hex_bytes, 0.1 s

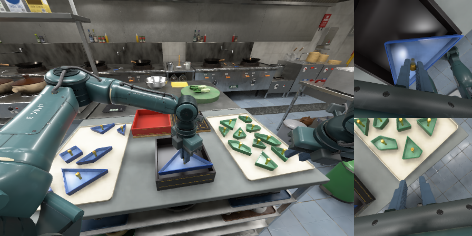R 359 300 252, 15 91 39, 93 0 -36, 25. L 30 378 309, 1 100 -1, 58 -1 -81, 13. Base. Head 21 33. Camera 1318, 0 55 84, 100 0 0

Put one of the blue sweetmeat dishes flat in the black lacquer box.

800800800800800800C4F7FB7FB884800800800FF9800800800800800
